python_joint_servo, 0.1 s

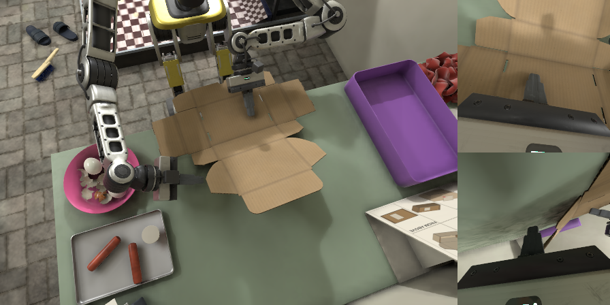R joints 60 21 -36 40 97 -79 107, 619 -133 833, 14 83 -53, -96 24 12, 0. L joints 62 35 -93 127 9 -92 93, 442 86 818, 79 0 -62, 1 -100 1, 0. Torso joints 329. Base. Camera 793 -127 1498, -32 14 -94, 29 96 4
right.servo_j([1.040, 0.361, -0.626, 0.695, 1.699, -1.373, 1.867])
right.gripper.move(0.000)
left.servo_j([1.087, 0.603, -1.624, 2.209, 0.154, -1.599, 1.628])
left.gripper.move(0.000)
torso.move(0.329)
base.move(0.000, 0.000, 0.000)

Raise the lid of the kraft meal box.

right.servo_j([1.006, 0.345, -0.602, 0.708, 1.757, -1.276, 1.950])
left.servo_j([1.080, 0.604, -1.627, 2.194, 0.176, -1.586, 1.625])
torso.move(0.327)
